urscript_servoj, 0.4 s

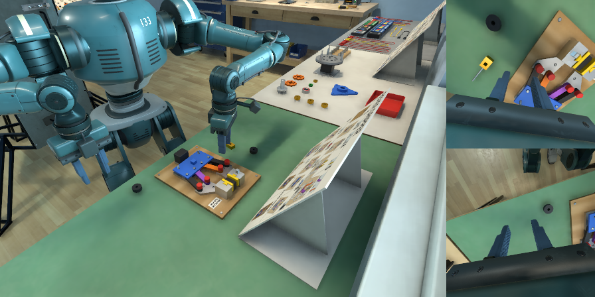R joints 93 63 -97 135 -92 86 -118, 320 -219 937, 0 0 -100, -16 99 0, 41. L joints 77 42 -87 118 -101 89 110, 379 133 889, -1 -1 -100, 57 -82 0, 41. Torso joints 384. Base. Camera 873 -245 1352, -63 48 -61, 62 79 -2
servoj([1.6310, 1.1079, -1.6907, 2.3569, -1.5997, 1.4999, -2.0569]) # right
rq_move(161) # right
servoj([1.3365, 0.7282, -1.5127, 2.0530, -1.7579, 1.5585, 1.9229]) # left
rq_move(160) # left
set_torso([0.384])
set_base([0.000, 0.000, 0.0000])

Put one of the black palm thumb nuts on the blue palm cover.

servoj([1.3027, 0.9680, -1.4766, 2.0201, -1.7606, 1.5230, 1.9645]) # left
set_base([0.000, 0.000, 0.0002])
